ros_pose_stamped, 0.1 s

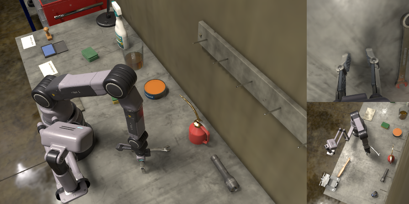R 226 -266 18, 0 0 -100, 39 92 0, 30. Camera 45 -892 1129, 25 62 -75, 89 -45 -7
pose: {position: {x: 0.2258, y: -0.2656, z: 0.0178}, orientation: {x: -0.200, y: -0.980, z: -0.001, w: 0.002}}
gripper: {position: 0.0299}

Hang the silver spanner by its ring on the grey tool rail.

pose: {position: {x: 0.2257, y: -0.2657, z: 0.0189}, orientation: {x: -0.201, y: -0.980, z: -0.001, w: 0.001}}
gripper: {position: 0.0329}
